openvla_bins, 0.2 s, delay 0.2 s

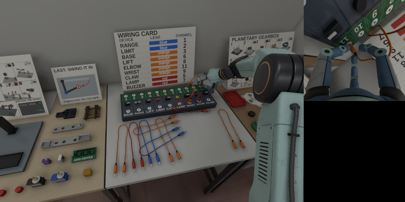R 289 -108 844, -35 14 93, -49 -87 -5, 26, tips 0 -21 146, 18 11 147, -18 11 147. Base. Camera 598, 0 -70 -72

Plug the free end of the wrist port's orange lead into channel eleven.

128 127 127 128 128 128 46 128 128 128 128 128 128 128 128 128 128 128 128
